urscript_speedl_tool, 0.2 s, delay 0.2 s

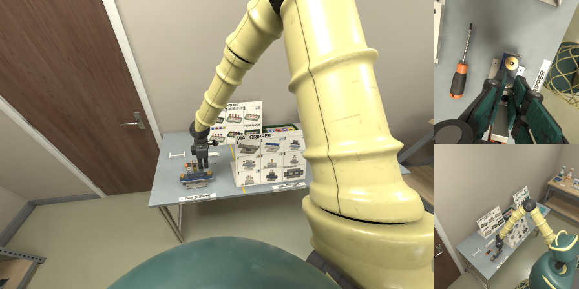R -73 599 489, 0 100 0, 13 0 -99, 14. Camera 750, 0 68 73, 100 0 0

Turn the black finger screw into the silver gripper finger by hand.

speedl(in_tool([0.039, 0.010, 0.001, 0.00, 0.00, 0.00]), a=5)
rq_move(224)
